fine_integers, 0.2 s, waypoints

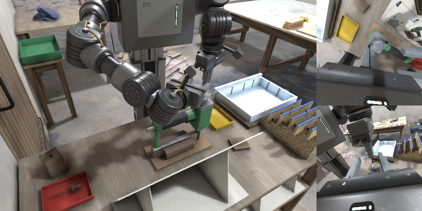R 558 -9 307, -61 77 -17, 79 62 -1, 51. L 513 51 273, 0 0 -100, 47 -88 0, 3. Base. Camera 1093 -322 687, -75 25 -61, 31 95 1
55801,-863,30665,-7869,-16072,-6539,5052,51340,5090,27266,-30461,-7643,-46,348,0,0,0

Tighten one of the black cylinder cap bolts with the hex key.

55706,-837,30718,-7868,-16085,-6543,5052,51170,5158,27494,-27633,-14904,-22,0,0,0,2
